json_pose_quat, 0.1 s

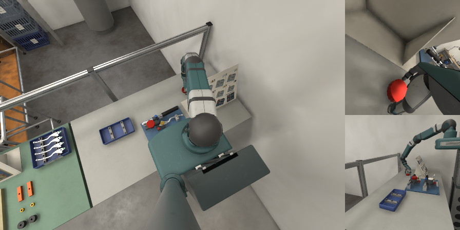R 514 -214 22, 12 6 -99, -95 28 -10, 47, tips 15 4 124, 15 90 126, 6 43 74. Base. Head -25 68. Camera -8 149 1002, 34 -16 -93, -42 -91 0
{"arm": {"position": [0.514, -0.214, 0.022], "rotation": [0.066, -0.600, 0.797, -0.014], "gripper": 0.047, "thumb": [0.015, 0.004, 0.124], "index": [0.015, 0.090, 0.126], "middle": [0.006, 0.043, 0.074]}, "base": [0.000, 0.000, 0.000], "head": [-0.437, 1.188]}

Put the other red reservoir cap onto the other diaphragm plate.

{"arm": {"position": [0.516, -0.213, 0.018], "rotation": [0.067, -0.599, 0.798, -0.015], "gripper": 0.048, "middle": [0.006, 0.044, 0.073]}, "base": [0.000, 0.000, 0.001]}
